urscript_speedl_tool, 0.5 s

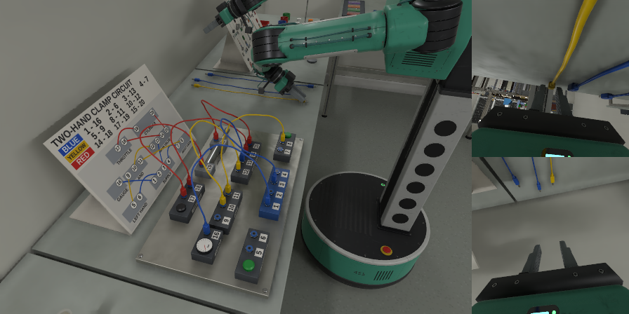R -109 433 1309, -78 59 23, -29 0 -96, 39. L 266 663 1159, 77 59 -24, 29 0 96, 22. Base. Camera 684, 0 65 76, 100 1 0

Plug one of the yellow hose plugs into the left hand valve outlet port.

speedl(in_tool([0.000, 0.001, 0.000, 0.00, 0.00, 0.00]), a=5) # right
rq_move(165) # right
speedl(in_tool([0.007, 0.002, 0.008, 0.00, 0.00, 0.00]), a=5) # left
rq_move(204) # left
set_base([0.000, 0.000, 0.000])
